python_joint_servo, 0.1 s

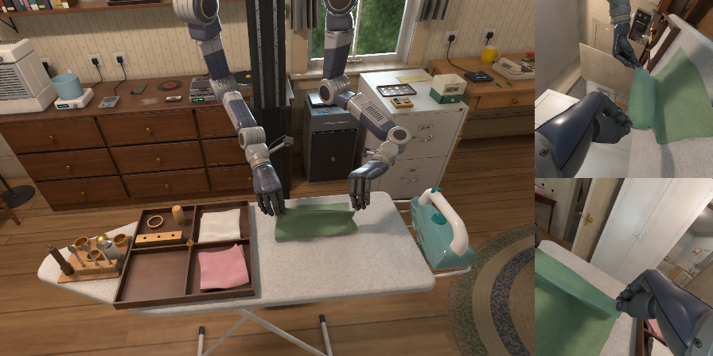R joints 41 -14 -56 85 -21 -18 22, 467 -18 980, 35 21 -91, 93 7 37, 0, tips 16 42 126, 22 53 126, 4 48 126, -12 47 122, -28 49 109. L joints 74 4 -46 71 76 -72 -133, 469 208 977, 61 -22 -76, -22 88 -43, 0, tips 13 -43 124, 22 -48 125, 4 -52 128, -13 -47 122, -28 -49 109. Torso joints 838. Base. Camera 1123 -77 1649, -77 3 -64, 8 100 -5
right.servo_j([0.708, -0.245, -0.979, 1.489, -0.373, -0.322, 0.387])
right.gripper.move(0.000)
right.move_thumb(0.016, 0.042, 0.126)
right.move_index(0.022, 0.053, 0.126)
right.move_middle(0.004, 0.048, 0.126)
right.move_ring(-0.012, 0.047, 0.122)
right.move_little(-0.028, 0.049, 0.109)
left.servo_j([1.286, 0.069, -0.810, 1.240, 1.331, -1.261, -2.321])
left.gripper.move(0.000)
left.move_thumb(0.013, -0.043, 0.124)
left.move_index(0.022, -0.048, 0.125)
left.move_middle(0.004, -0.052, 0.128)
left.move_ring(-0.013, -0.047, 0.122)
left.move_little(-0.028, -0.049, 0.109)
torso.move(0.838)
base.move(0.000, 0.000, 0.000)

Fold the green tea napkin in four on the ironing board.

right.servo_j([0.648, -0.304, -0.878, 1.491, -0.370, -0.241, 0.331])
right.move_thumb(0.017, 0.064, 0.117)
right.move_index(0.020, 0.039, 0.121)
right.move_middle(0.005, 0.041, 0.123)
left.servo_j([1.333, 0.012, -0.771, 1.258, 1.291, -1.300, -2.380])
left.move_thumb(0.017, -0.060, 0.117)
left.move_index(0.020, -0.037, 0.120)
left.move_middle(0.004, -0.042, 0.123)
left.move_ring(-0.012, -0.048, 0.122)
left.move_little(-0.028, -0.050, 0.109)
